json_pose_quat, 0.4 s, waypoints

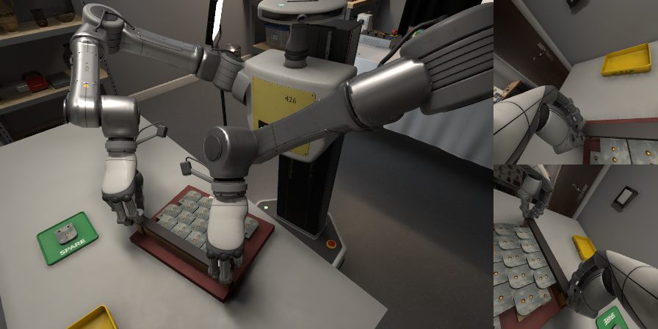R 603 -84 84, 0 0 -100, 80 60 0, 18, tips 16 34 134, 26 68 135, 7 68 135, -11 47 60. L 576 170 84, 0 0 -100, -80 -60 0, 18, tips 16 -33 134, 26 -67 135, 7 -67 135, -11 -47 60. Base. Camera 772 407 589, -58 -50 -64, -63 78 -4
{"right": {"position": [0.603, -0.084, 0.084], "rotation": [0.000, 0.447, 0.894, -0.001], "gripper": 0.018, "thumb": [0.016, 0.034, 0.134], "index": [0.026, 0.068, 0.135], "middle": [0.007, 0.068, 0.135], "ring": [-0.011, 0.047, 0.060]}, "left": {"position": [0.576, 0.170, 0.084], "rotation": [0.002, -0.894, 0.449, 0.000], "gripper": 0.018, "thumb": [0.016, -0.033, 0.134], "index": [0.026, -0.067, 0.135], "middle": [0.007, -0.067, 0.135], "ring": [-0.011, -0.047, 0.060]}, "base": [0.000, 0.000, 0.000]}

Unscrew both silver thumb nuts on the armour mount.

{"right": {"position": [0.602, -0.083, 0.085], "rotation": [0.000, 0.449, 0.893, -0.003], "gripper": 0.003, "thumb": [0.014, 0.040, 0.132], "index": [0.025, 0.063, 0.133], "middle": [0.007, 0.066, 0.134], "ring": [-0.011, 0.046, 0.060]}, "left": {"position": [0.575, 0.170, 0.086], "rotation": [0.002, -0.894, 0.448, 0.004], "gripper": 0.003, "thumb": [0.014, -0.041, 0.132], "index": [0.025, -0.062, 0.133], "middle": [0.007, -0.065, 0.134], "ring": [-0.011, -0.046, 0.060]}, "base": [0.000, 0.000, -0.001]}
